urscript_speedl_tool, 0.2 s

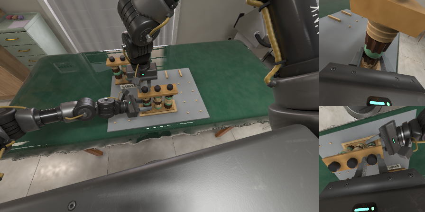R -66 401 347, 0 100 0, -99 0 -15, 28. L -62 530 349, 84 41 36, 40 0 -92, 45. Camera 598, 0 84 54, 100 0 0

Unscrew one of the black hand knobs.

speedl(in_tool([0.000, -0.001, 0.010, 0.00, 0.00, 0.00]), a=5) # right
rq_move(204) # right
speedl(in_tool([0.000, 0.000, 0.000, 0.00, 0.00, 0.00]), a=5) # left
rq_move(175) # left
